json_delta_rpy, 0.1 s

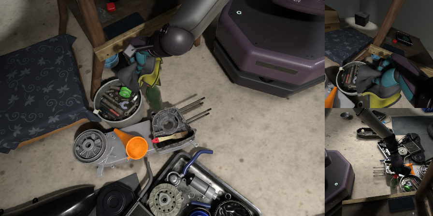R 475 -435 309, 22 -26 -94, -60 -80 8, 13, tips 15 26 126, 22 54 127, 0 55 128, -13 54 120, -28 49 109. Camera 801 -151 840, -37 -24 -90, -39 92 -9

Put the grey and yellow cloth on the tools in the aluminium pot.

{"arm": {"position": {"x": 10.8, "y": -17.0, "z": -6.9}, "rotation": {"roll": -0.6, "pitch": -0.7, "yaw": -0.3}, "grip": 0.00}}
